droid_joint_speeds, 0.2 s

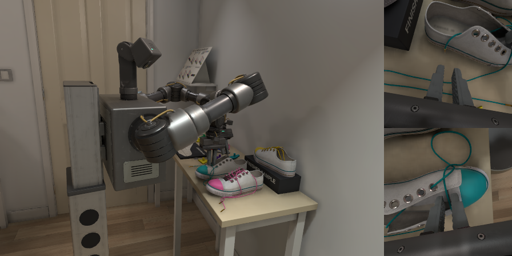R joints 113 0 -107 109 -67 17 118, 425 -2 74, 0 0 -100, -99 15 0, 12. L joints 102 28 -107 93 -46 28 67, 556 77 81, -9 -57 -82, -99 15 0, 15. Torso joints 608. Base. Camera -154 -898 507, 45 86 -25, 89 -46 4

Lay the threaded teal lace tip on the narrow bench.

[0.18, 0.34, 0.20, 0.24, 0.01, 0.13, -0.07, 0.89, 0.00, -0.01, 0.00, 0.00, 0.00, 0.00, 0.01, 0.87, 0.000, 0.000, 0.000, 0.00]
